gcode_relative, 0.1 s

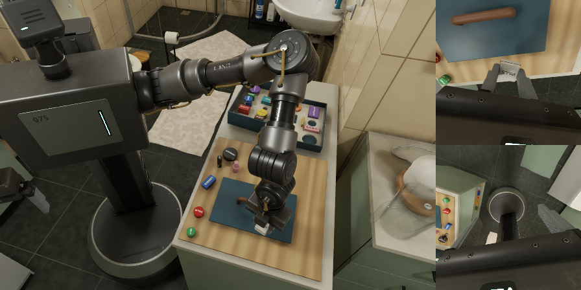R 371 -110 330, 0 0 -100, 0 -100 0, 110. L 454 448 104, 0 0 -100, 80 60 0, 35. Camera 741 224 868, -62 18 -77, 28 96 0

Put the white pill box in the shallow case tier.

T2 G91 G1 X-10.3 Y19.6 Z-0.2 A-0.1 B0.0 C0.9 S0.4
